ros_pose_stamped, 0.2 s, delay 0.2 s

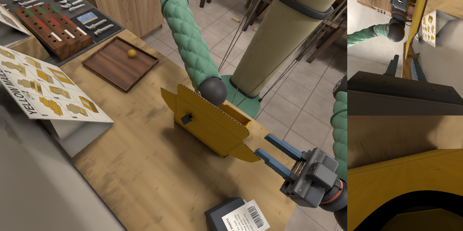R 732 120 20, 0 0 -100, 17 -99 0, 44. L 767 310 266, 13 -99 0, 99 13 -8, 34. Base. Camera 1007 244 612, -33 -32 -89, -76 65 5
right_pose: {position: {x: 0.7316, y: 0.1203, z: 0.0203}, orientation: {x: 0.996, y: 0.086, z: 0.002, w: 0.001}}
right_gripper: {position: 0.0436}
left_pose: {position: {x: 0.7667, y: 0.3101, z: 0.2657}, orientation: {x: 0.445, y: 0.550, z: -0.488, w: 0.510}}
left_gripper: {position: 0.0340}
base: {forward: 0.0000, left: 0.0000, turn_left: 0.000}

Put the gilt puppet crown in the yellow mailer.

right_pose: {position: {x: 0.7321, y: 0.1177, z: 0.0910}, orientation: {x: 0.996, y: 0.086, z: 0.002, w: 0.001}}
left_pose: {position: {x: 0.7666, y: 0.3099, z: 0.2657}, orientation: {x: 0.446, y: 0.550, z: -0.488, w: 0.510}}
